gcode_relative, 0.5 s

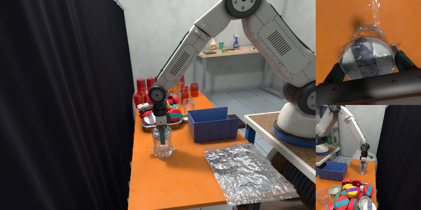R 793 -164 96, 0 0 -100, -4 -100 0, 84. Camera 833 555 564, -4 -92 -39, -99 8 -8

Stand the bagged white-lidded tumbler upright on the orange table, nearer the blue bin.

G91 G1 X0.1 Y-0.1 Z-5.7 A0.0 B0.0 C0.0 S110.0
